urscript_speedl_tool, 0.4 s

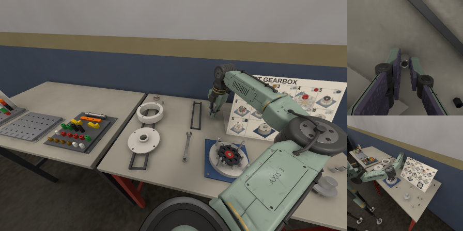R 228 453 518, 0 100 0, -50 0 87, 12. Base. Head 12 42. Camera 487, 0 67 74, 100 0 0

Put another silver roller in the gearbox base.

speedl(in_tool([0.003, -0.001, -0.023, 0.00, 0.00, 0.00]), a=5)
rq_move(254)
set_base([0.000, 0.000, 0.000])
set_head([0.00, 0.00])
